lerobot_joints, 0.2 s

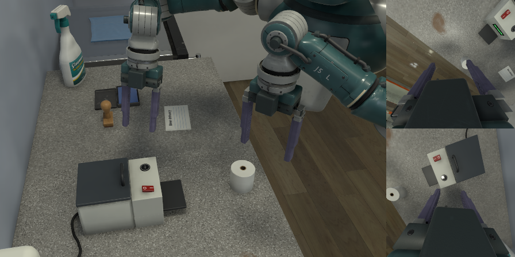R joints 42 71 -35 119 74 -93 19, 331 -294 1104, 23 3 -97, 35 -94 6, 52. L joints 79 5 -64 97 81 -115 87, 295 -2 1157, 0 0 -100, 0 -100 0, 80. Torso joints 711. Camera 838 197 1647, -64 -44 -63, -56 83 0
{"right_j1.pos": 42.0, "right_j2.pos": 70.7, "right_j3.pos": -35.4, "right_j4.pos": 119.4, "right_j5.pos": 73.9, "right_j6.pos": -92.9, "right_j7.pos": 18.7, "right_grip.pos": 65, "left_j1.pos": 78.6, "left_j2.pos": 5.3, "left_j3.pos": -64.4, "left_j4.pos": 96.7, "left_j5.pos": 80.5, "left_j6.pos": -115.3, "left_j7.pos": 86.6, "left_grip.pos": 100, "t1.pos": 710.8}

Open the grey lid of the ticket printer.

{"right_j1.pos": 38.3, "right_j2.pos": 72.2, "right_j3.pos": -35.4, "right_j4.pos": 119.3, "right_j5.pos": 70.6, "right_j6.pos": -83.7, "right_j7.pos": 10.4, "right_grip.pos": 58, "left_j1.pos": 78.6, "left_j2.pos": 5.3, "left_j3.pos": -64.4, "left_j4.pos": 96.7, "left_j5.pos": 80.5, "left_j6.pos": -115.2, "left_j7.pos": 86.6, "left_grip.pos": 100, "t1.pos": 710.8}
